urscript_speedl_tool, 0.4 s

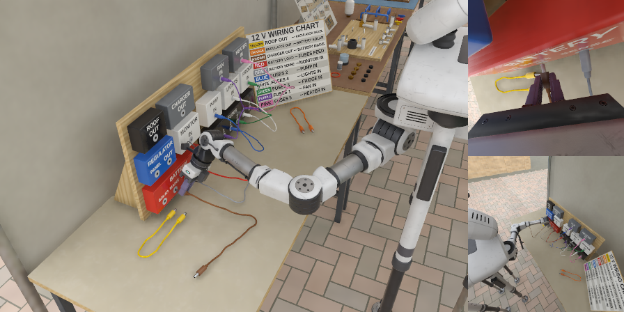R -218 986 1092, -50 86 -11, 43 36 83, 16. Base. Camera 1051, -3 61 79, 100 4 0

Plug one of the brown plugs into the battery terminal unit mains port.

speedl(in_tool([0.005, -0.001, 0.003, 0.00, 0.00, 0.00]), a=5)
rq_move(255)
set_base([0.000, 0.000, 0.000])
